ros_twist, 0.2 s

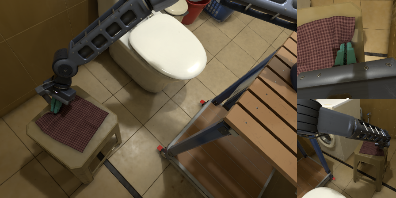R 778 592 525, -14 51 -85, 96 29 2, 5. Camera 426 634 1330, 14 -41 -90, -71 -68 20

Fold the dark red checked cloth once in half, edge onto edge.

twist: {linear: {x: -0.094, y: -0.026, z: 0.114}, angular: {x: 0.08, y: -0.30, z: 0.00}}
gripper: {position: 0.004}
